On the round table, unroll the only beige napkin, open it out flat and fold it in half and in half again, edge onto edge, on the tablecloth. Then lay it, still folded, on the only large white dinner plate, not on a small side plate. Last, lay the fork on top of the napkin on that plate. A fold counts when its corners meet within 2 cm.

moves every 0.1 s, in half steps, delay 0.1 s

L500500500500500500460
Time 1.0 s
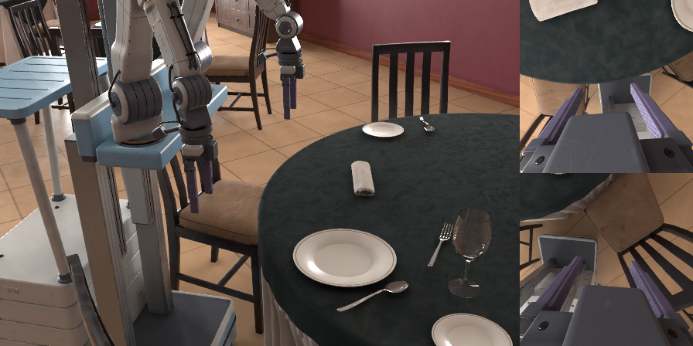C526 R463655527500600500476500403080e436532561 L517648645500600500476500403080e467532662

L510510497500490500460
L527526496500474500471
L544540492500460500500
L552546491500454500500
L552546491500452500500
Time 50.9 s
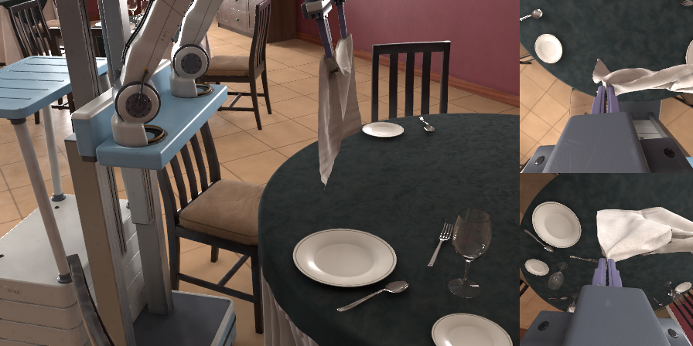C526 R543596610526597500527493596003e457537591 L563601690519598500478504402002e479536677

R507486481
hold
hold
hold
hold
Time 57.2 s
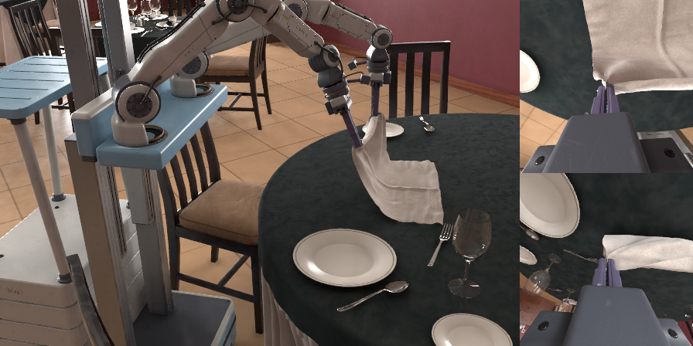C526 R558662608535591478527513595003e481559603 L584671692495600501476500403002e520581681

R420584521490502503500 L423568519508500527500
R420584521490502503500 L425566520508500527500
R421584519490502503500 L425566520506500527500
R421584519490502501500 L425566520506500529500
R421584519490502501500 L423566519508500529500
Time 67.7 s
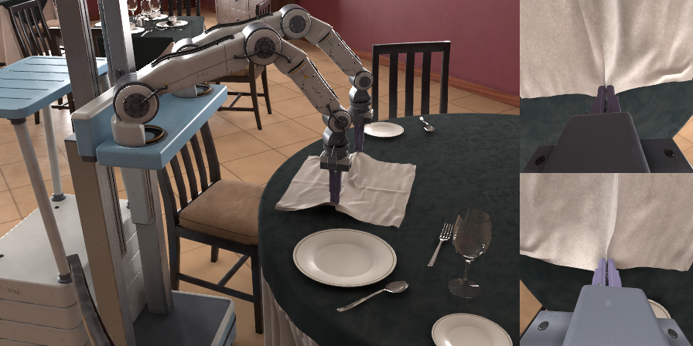C526 R546702607499600500594500467002e498584597 L576702695500600500405500532002e522589684

hold
hold
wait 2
R508462497500496500500 L502462500500498500500
R517422492500494498500 L504422501500496500500
R528390490500494498500 L510390499498494500500
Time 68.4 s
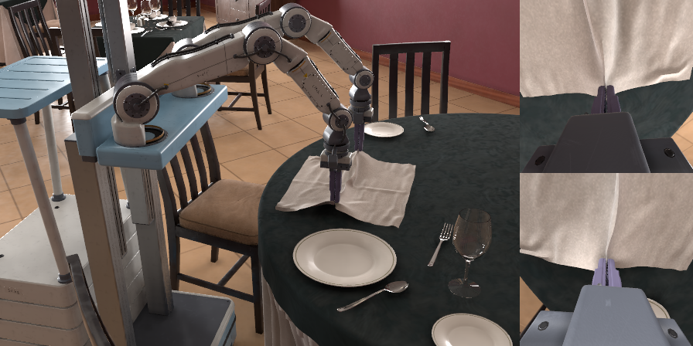C526 R548694607500600500595500469002e497581596 L576694695500600500405500531002e521585684

R532388488500494500500 L514388498498492502500
R540392487500492500500 L521392497498492502500
R548394487500492498500 L527394498500492500500
R557400486499492492500 L533402497499492496500
R563408485496492485500 L539410495497492490500
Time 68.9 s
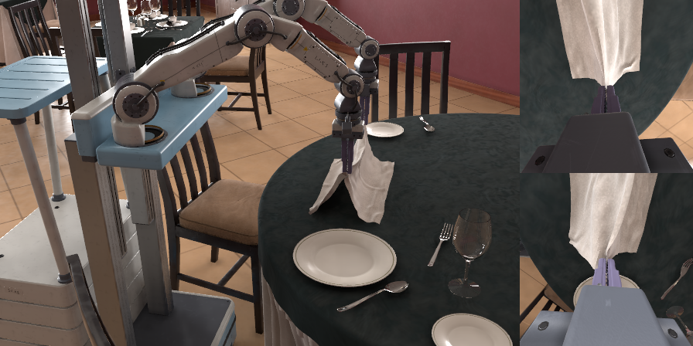C526 R556673604502600500596498474002e493572593 L581673694501600500403501526002e517574683

R571416484495492477500 L545418494496492485500
R577424485493492475500 L553422493496494483500
R585432486494494473500 L561430494496494483500
R591438486494492473500 L568438493496492483500
R597446487494494473500 L574448492496492483500
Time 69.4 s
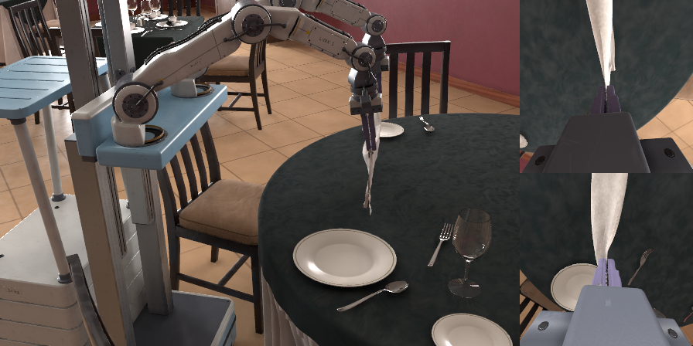C526 R573657601519598497596480480002e492570592 L593656693512599497403513521002e516572683

R595456487493494475500 L574456492496492483500
R568472491496496483500 L553472493498496488500
hold
hold
hold
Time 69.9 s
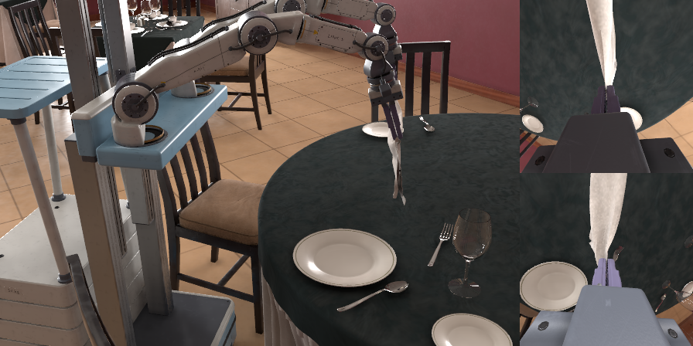C526 R586651599530595495594469483002e495576592 L603651692520598496404520517002e518577682

hold
hold
hold
hold
hold
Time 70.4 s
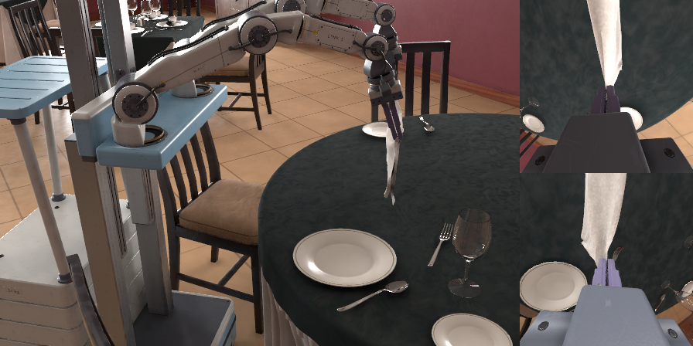C526 R586651599530595495594469483002e495576592 L603651692520598496404520517002e518577682

hold
hold
hold
hold
hold
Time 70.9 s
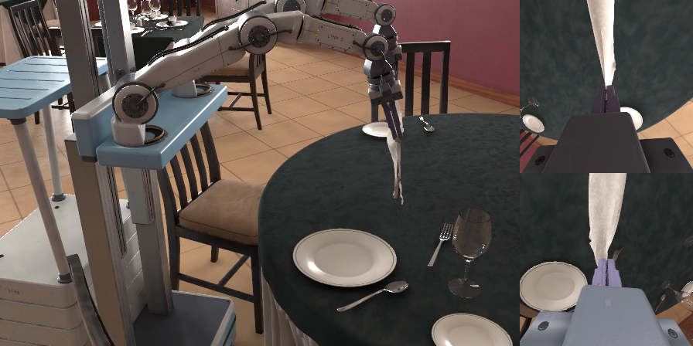C526 R586651599530595495594469483002e495576592 L603651692520598496404520517002e518577682

hold
hold
hold
hold
hold
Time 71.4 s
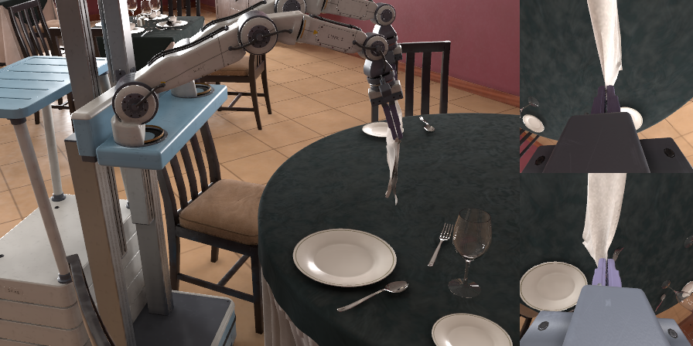C526 R586651599530595495594469483002e495576592 L603651692520598496404520517002e518577682

hold
hold
hold
hold
hold
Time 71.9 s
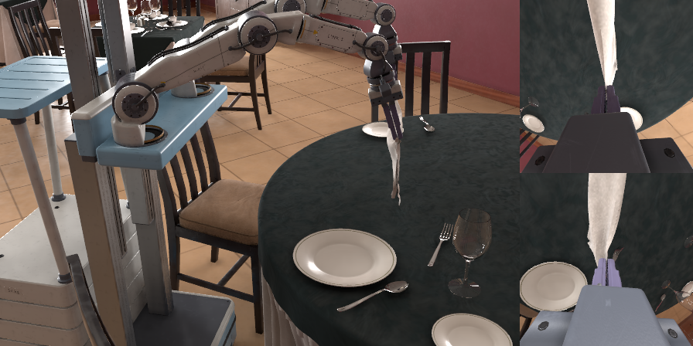C526 R586651599530595495594469483002e495576592 L603651692520598496404520517002e518577682

hold
hold
hold
hold
hold
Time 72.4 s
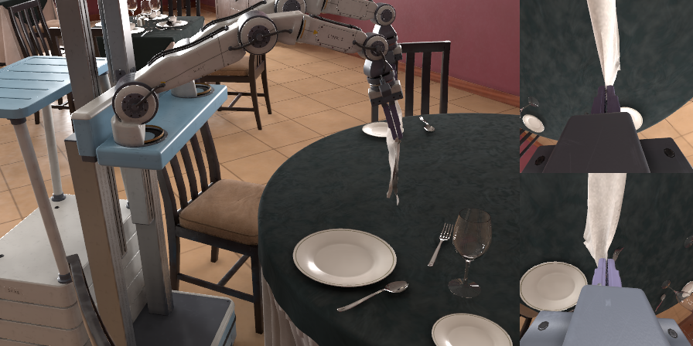C526 R586651599530595495594469483002e495576592 L603651692520598496404520517002e518577682

hold
hold
hold
hold
R456498510501500506500 L456498510499500504500
R410496520502500512500 L410496520501500508500
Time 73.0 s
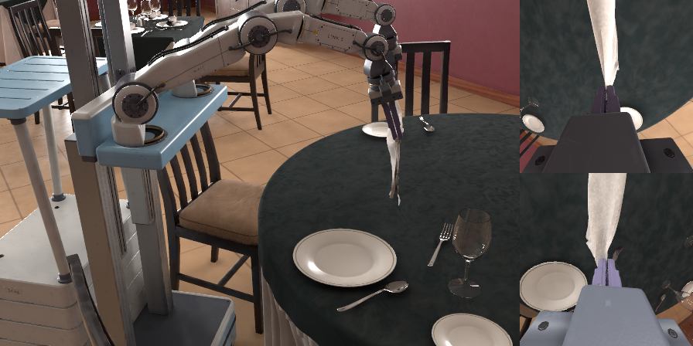C526 R585651600529595495594470483002e495575592 L602651692519598496404520517002e518576682

R373494529503500519500 L373494529502500512500
R365494529503500523500 L363494529504500515500
R365500528505500525500 L363500529504500517500
R363498529505500525500 L363498529504500517500
R363498527505500525500 L363500529502500516500
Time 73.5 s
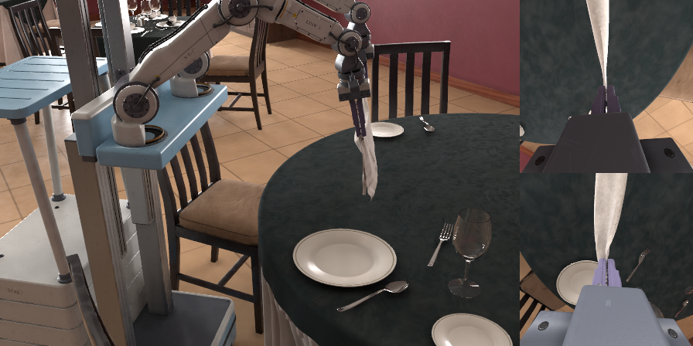C526 R557650606515599498597485482002e482556593 L573650698510599498402511518002e502554684

R363500527503500525500 L365502528502500516500
R367500528503500523500 L365500528502500514500
R369502526502500516500 L369500526502500512500
R373502525503500510500 L373502525
R376504523 L376504523
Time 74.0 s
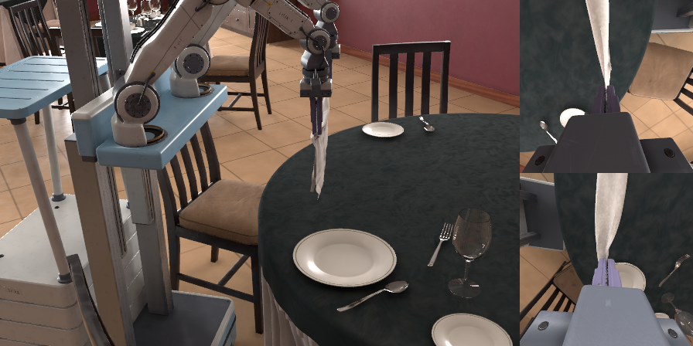C526 R528650611502600500598498482002e469545594 L545650704501600500402501518002e488543685

R378504521 L378504521
R380508522 L382508522
R395516518 L394516520
R417526515 L417526515
R467540505 L467540505
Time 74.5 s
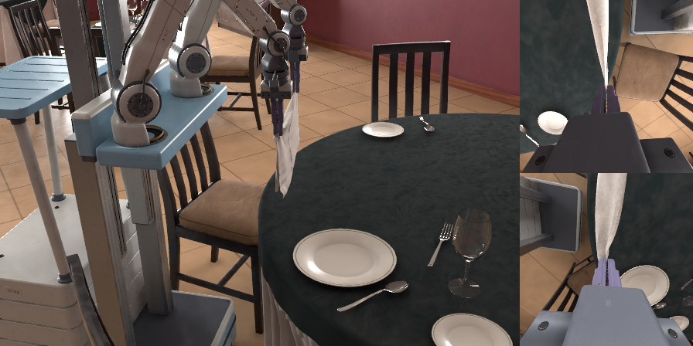C526 R503654616501600500598499482002e456537595 L519654708501600499402501518002e475536686

R514550498 L514550498
R548556491 L548556491
R562558489 L562556489
R569558485504500499500 L571558486
R579560485508500497500 L579560485
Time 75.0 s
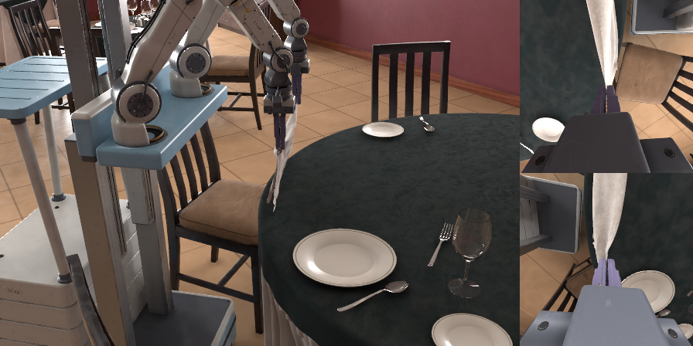C526 R511665614500600500598500482002e467544597 L528664707500600500402500518002e487543689

R585560484510500497500 L585562484
R587562484512500498500 L585562484
R587568486510500497500 L587568484
R585574484508500497500 L585572484
R583578483506500497500 L585578484
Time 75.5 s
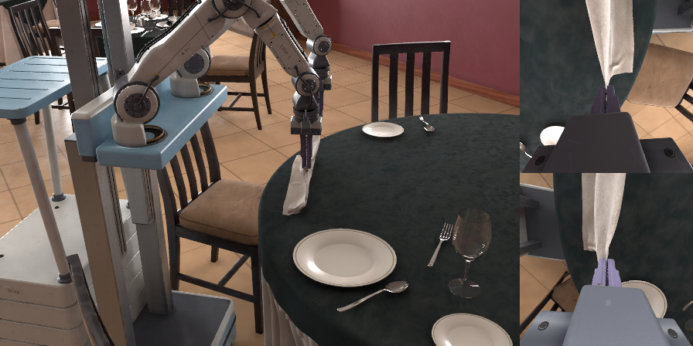C526 R530679611501600508598500482002e484559595 L547679704500600500402500518002e503557690

R583580483506500497500 L583580485
R583582485508500497500 L583582485
R583582485508500497500 L581582485
R583580485508500497500 L583580483
R583576485508500497500 L583576483
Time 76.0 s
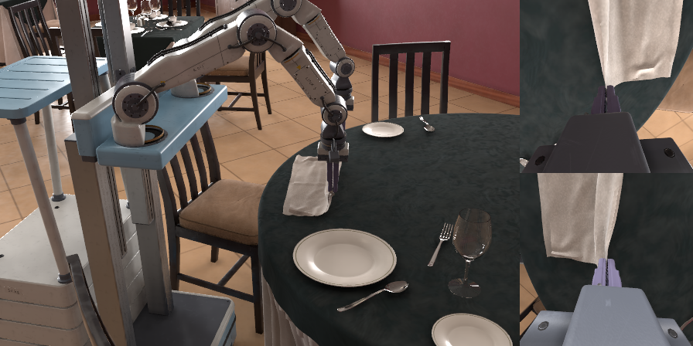C526 R550698607503599514598500482002e497580591 L567698700500600500402500518002e517578688

R577566485508500497500 L579566485
R571554486 L570554488
R564542489506500497500 L564542489
R556534490506500499524 L556534490500500498524
R539522493 L540522491
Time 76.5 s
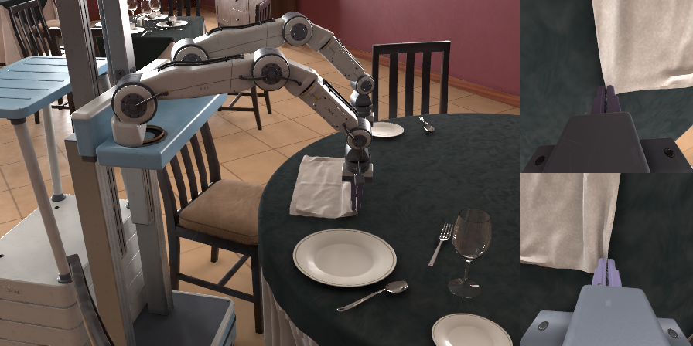C526 R564709605503598520598500482026e503601587 L581709697500600500402500518025e524598686

R521510495 L523510495
R510500497 L510500499
R506494499500500498500 L506492499
R506472499 L506470499
R504446501498500500504 L502446498500500500504
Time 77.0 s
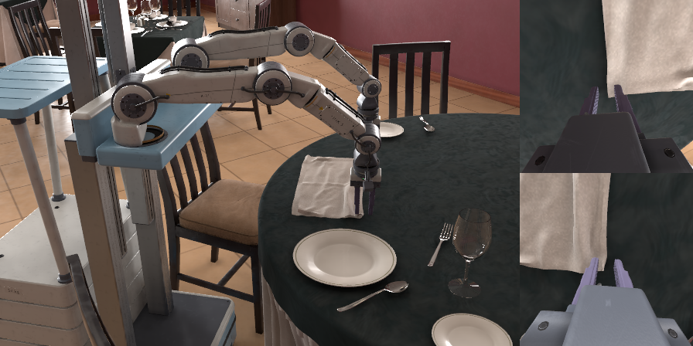C526 R567708604504598520598500482026e503605587 L583708697501600500402501518026e524602686

R481426505490500501500 L479428503
R452424513481500503500 L449426505
R418436523475500505500 L416436510
R395452528477500505500 L393452511
R383468530479500505500 L381468514
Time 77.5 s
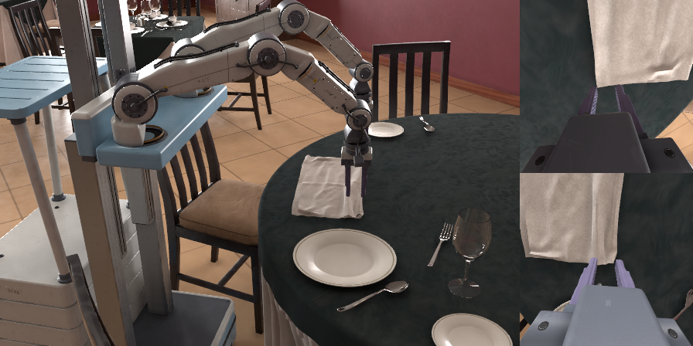C526 R556694607502600508598499482030e498584593 L572694698501600500402501518030e519580686

R385476528483500504500 L383476514
R419486519487500504500 L416486508
R458494508
L488500500
hold
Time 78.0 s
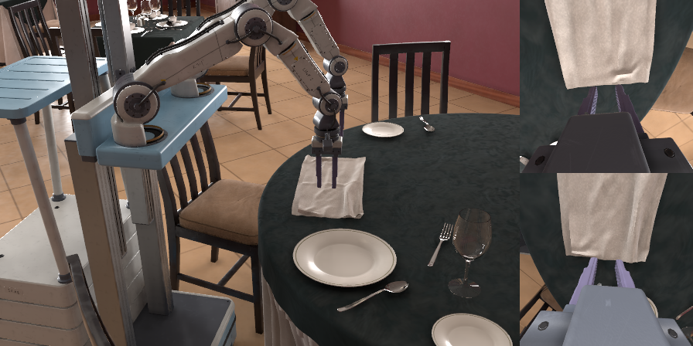C526 R540691611500600500598500482030e492573599 L556691700501600500402501518030e513569688

L498500500
R496504501 L496504501
R475528507 L475528507
R452556513 L449556515
R435578517 L433578519500500502500
R435582515 L430582521
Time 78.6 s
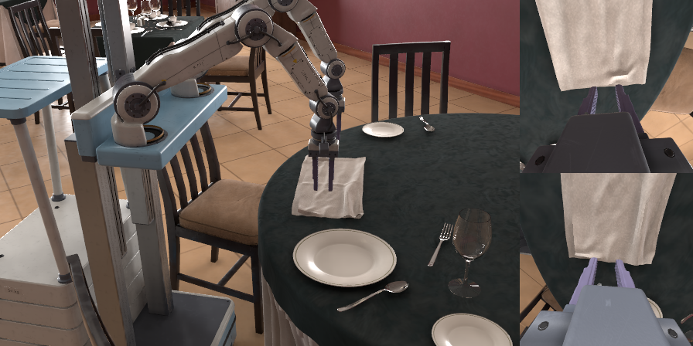C526 R535697612500600500598500482030e493575601 L551697701500600500402500518030e513572691

R452572511 L450572513
R473556506 L471556508
R490540503 L490540503
R496528499 L498528502
R498518500 L498518502
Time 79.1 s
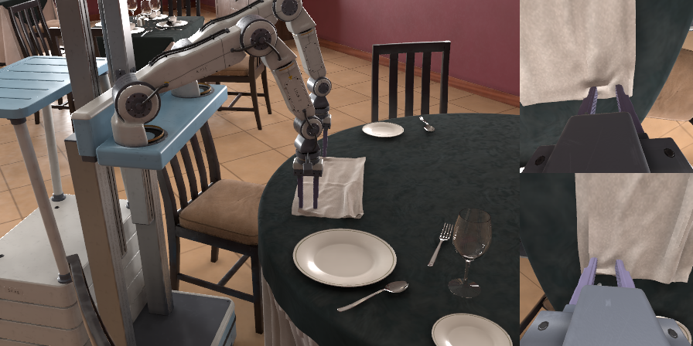C526 R527711614500600500598500482030e495582604 L543710704500600500402500518030e516579695

R496508499
R492502497 L494502503
R488502496 L491500507
R485500494 L486500510
R483500494 L486500510
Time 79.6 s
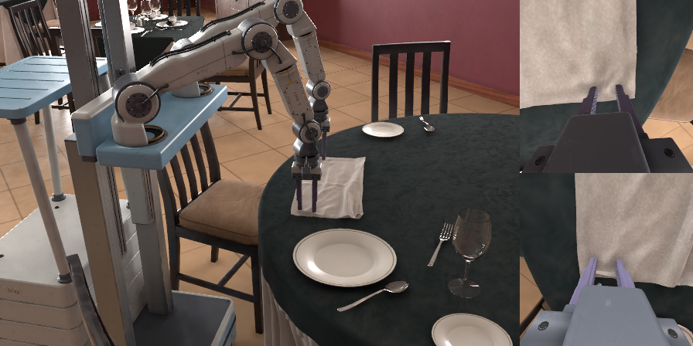C526 R526712614500600500598500482030e495582604 L542712704500600500402500518030e516580696

R483502494 L487500508
R487500494 L489500509
R491500495
R494496497 L497496504
R498482500 L500482502
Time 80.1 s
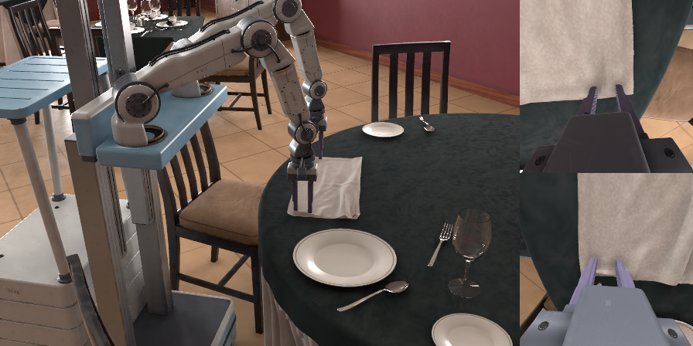C526 R523712613500600500598500482030e495581604 L539712706500600500402500518030e515579697

R502466500500498500510 L500464498500500500510
R509446505 L505444491
R518434513 L513432482
R531426523 L523426469
R537428527 L526428461
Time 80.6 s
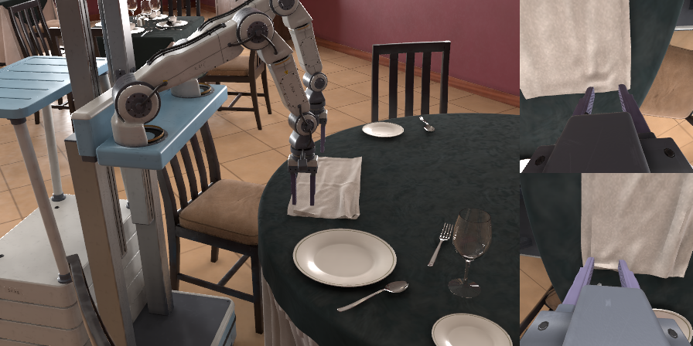C526 R525702614500600500599500483040e491573603 L541702704500600500402500518040e512570693

R529448520 L521450469
hold
R506492503
hold
R500500500
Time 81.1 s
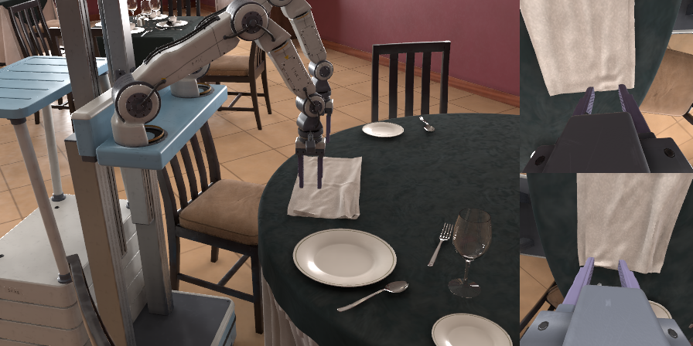C526 R530694617500600500599500483040e489571603 L544694700500600500402500518040e510566690

R498506498500500500496
R489526490
R478550483
R471568476502502500500
R471572474 L503500494500500500503
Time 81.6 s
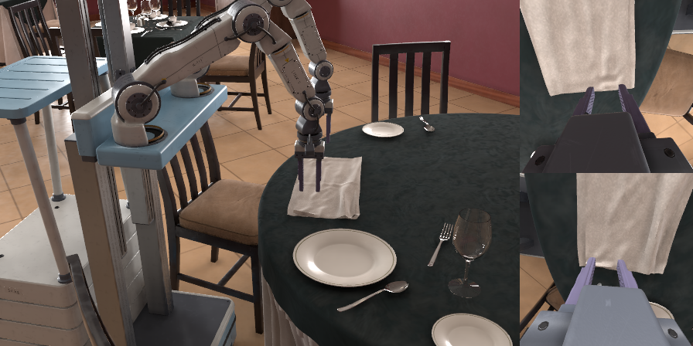C526 R528699615500600500599500483036e492574603 L544694700500600500402500518040e510566690

R479560477 L521504463498500502500
R486544482 L543508425496500501500
R496528485 L557510397492500501500
R498520488 L562512390492500501500
R499514492 L564510388490498501500
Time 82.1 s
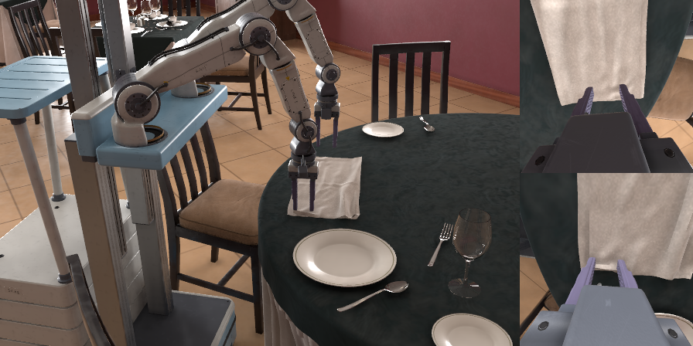C526 R524710611500600501598500482036e495580602 L551696687499600497402500518043e515570681

R499512494 L564512388490498503500
R499508494 L564512388490500503500
R499500494 L562512388490500501500
R498480498 L564512388490500501500
R499460508500500500512 L559510393
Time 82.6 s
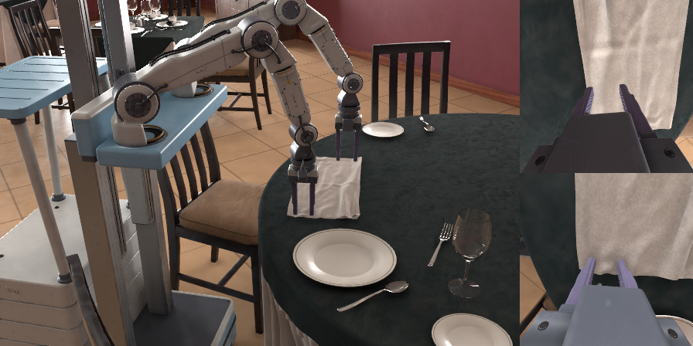C526 R524712609500600501598500482036e495580601 L565698663497599490401499517043e520579668

R503446537 L543506427494500499500
R503448567 L519504462
R503460595
R501470607
R500482613
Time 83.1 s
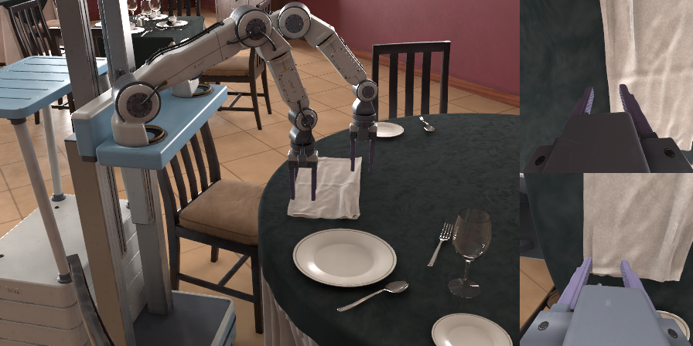C526 R524702624500600501598500482048e490575609 L572700651497599487401500517043e522584664

R498486615
R498492615
R498494615
R498496615500500500500
R499498609
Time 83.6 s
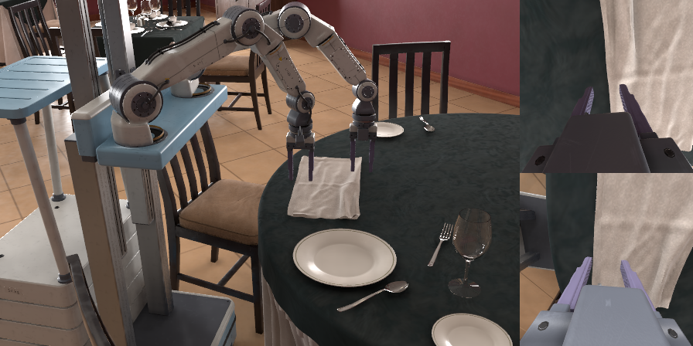C526 R524700646500600500598500482048e485579622 L572700651498599487401500517043e522584664

R499498577
hold
R499498510
R500500502
hold
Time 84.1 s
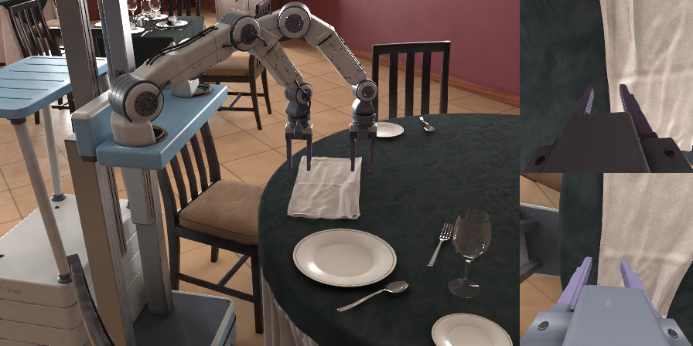C526 R524699658500600500598500482048e483583627 L572700651498599487401500517043e522584664

R500500500
R500506500 L500504498500500502495
R498536502505500497500 L493534493495500503500
R495568505509500495500 L486564488493500505500
R493572505509500495500 L485568490493500505500
R498552502 L493548495
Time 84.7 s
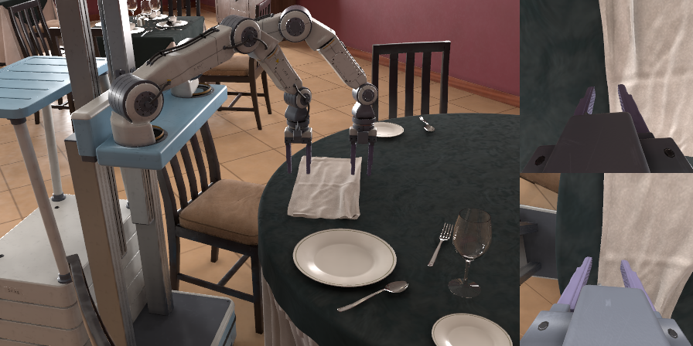C526 R523708659502600504598499482048e484588628 L570708650495599484401498517038e524590664

R500530502 L500528500498500500500
R500522500 L500522500
R500514500 L500516500
hold
hold
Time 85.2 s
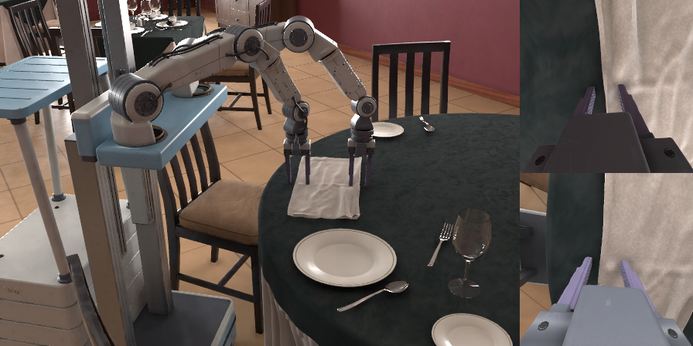C526 R523712659503600505598498482048e485591629 L570712650495598483401498517038e525594664

R498506500500498502493 L500504500500500500494
hold
L500504500
hold
R498506498500500500490 L500504500500500500492
